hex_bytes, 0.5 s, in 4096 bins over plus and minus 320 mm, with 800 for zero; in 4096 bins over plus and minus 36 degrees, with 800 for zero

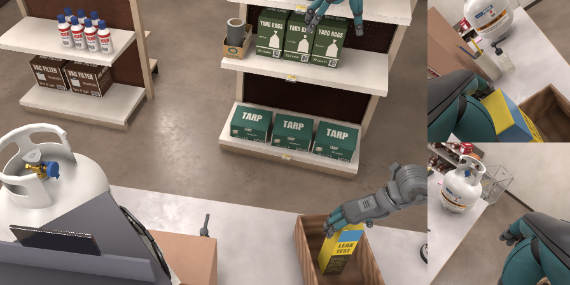R 286 471 828, 0 100 0, -98 0 19, 96, tips 15 -12 123, 21 106 124, 4 106 125, -13 107 122. L 356 903 548, 0 100 0, 100 0 6, 96, tips 15 13 123, 21 -105 124, 4 -106 125, -12 -107 121. Base. Camera 1152, -1 72 69, 100 1 0

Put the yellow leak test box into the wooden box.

80080080080080080000080080080080080080080080080080080080080180166A800800800000800800800800800800800800800800800800800800800
